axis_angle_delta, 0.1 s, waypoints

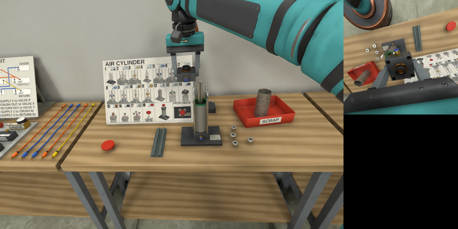R 581 185 290, 0 1 -100, 25 97 1, 59. Base. Camera -18 317 539, 83 -10 -56, -17 -98 -9

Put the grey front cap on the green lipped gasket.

position: -0.1 -4.7 0.1; rotation: -0.99 -0.07 0.14 0.5; gripper: 5.0
base: 0.0 0.0 0.0
